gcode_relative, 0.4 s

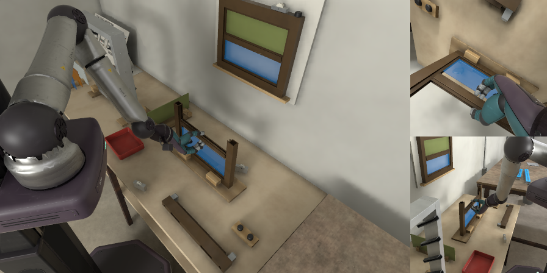R 448 260 161, 95 32 -7, -3 -11 -99, 26, tips 14 24 124, 23 67 124, 5 62 125, -10 43 56, -22 42 51. Camera 316 -446 845, 15 72 -68, 98 -20 0

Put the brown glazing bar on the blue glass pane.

G91 G1 X-7.5 Y-4.0 Z-2.4 A0.0 B0.0 C0.0 S25.7
M100 (index) 0.1 -2.2 0.1
